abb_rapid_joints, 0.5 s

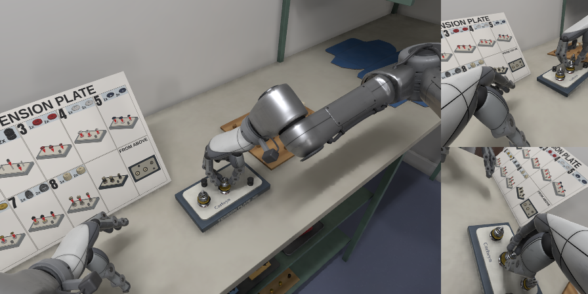R joints 57 66 -68 137 45 -61 56, 541 -144 66, 0 0 -100, 82 57 0, 16, tips 16 34 134, 26 66 136, 7 66 135, -11 45 64. L joints 62 75 -72 117 -106 26 -134, 532 127 78, -6 -45 -89, -91 40 -15, 104, tips 9 10 133, 25 -112 135, 6 -113 135, -11 -113 131. Torso joints 677. Base. Camera 189 160 601, 56 -47 -68, -67 -74 -4
T_ROB_R: MoveAbsJ [57.4,66.4,-68.0,136.8,45.3,-61.5,55.9], vmax, fine, tool0;
T_ROB_R: g_MoveTo 15.8;
T_ROB_R: Set_thumb [15.8,34.3,134.4];
T_ROB_R: Set_index [26.2,66.3,136.0];
T_ROB_R: Set_middle [7.3,66.3,135.2];
T_ROB_R: Set_ring [-11.3,45.3,64.1];
T_ROB_L: MoveAbsJ [62.4,75.0,-71.6,117.2,-105.7,26.3,-133.9], vmax, fine, tool0;
T_ROB_L: g_MoveTo 103.7;
T_ROB_L: Set_thumb [8.8,9.9,133.1];
T_ROB_L: Set_index [24.9,-112.5,134.8];
T_ROB_L: Set_middle [6.5,-112.6,135.3];
T_ROB_L: Set_ring [-11.4,-113.3,131.3];
Set_torso [677.2];
Set_base [0.0,0.0,0.0];

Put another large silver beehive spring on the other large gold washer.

T_ROB_R: MoveAbsJ [57.1,66.2,-68.1,136.7,44.8,-61.4,56.0], vmax, fine, tool0;
T_ROB_R: g_MoveTo 1.5;
T_ROB_R: Set_thumb [15.8,36.3,133.9];
T_ROB_R: Set_index [25.7,64.3,135.5];
T_ROB_R: Set_middle [7.2,64.4,134.5];
T_ROB_R: Set_ring [-11.4,45.4,64.0];
